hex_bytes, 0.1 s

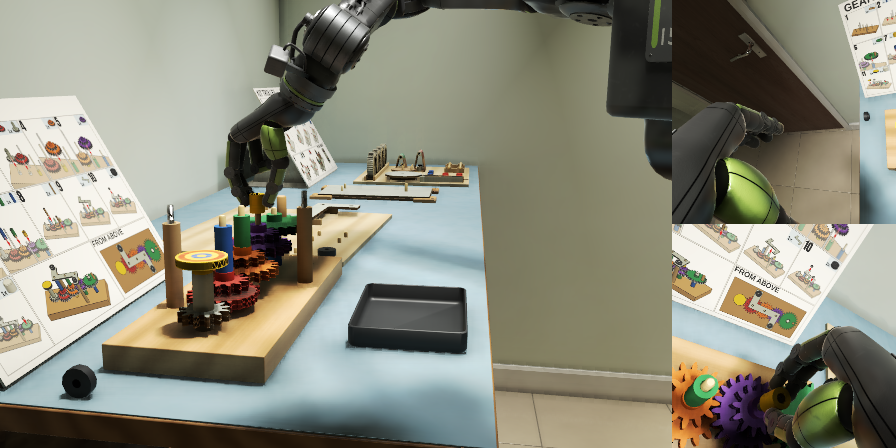R -100 148 891, 0 100 0, -88 0 47, 13, tips 15 33 123, 24 63 125, 6 60 124, -10 40 61, -21 39 55. L 32 -164 588, 0 100 0, 93 0 36, 96, tips 15 12 123, 21 -106 124, 4 -106 125, -13 -107 122, -28 -104 102. Base. Camera 1108, 0 20 98, 100 0 0

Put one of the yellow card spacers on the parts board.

7E780C76E800800800FFF7F881D8008008008008017F18048008008007F88037ED800800800800800800000800800800800800800800800800800800800800800800800800800
